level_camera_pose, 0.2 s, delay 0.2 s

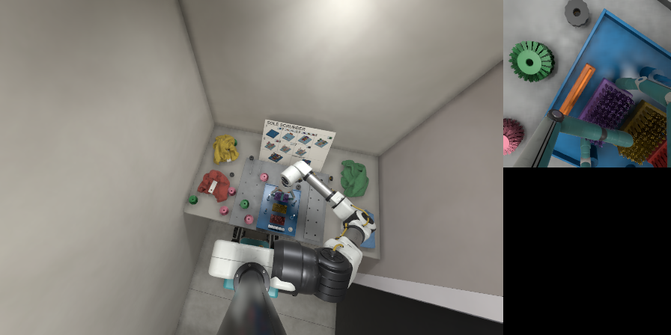R 185 1206 355, 0 100 0, -22 0 -98, 92, tips 0 53 154, 47 25 200, -46 24 199. Base. Camera 2031, 0 92 40, 100 0 0
R546802339500600500478500402092t500500500i500500500m500500500 B500500500

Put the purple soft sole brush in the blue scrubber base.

R546803339500600500478500402078i474495497m526495497
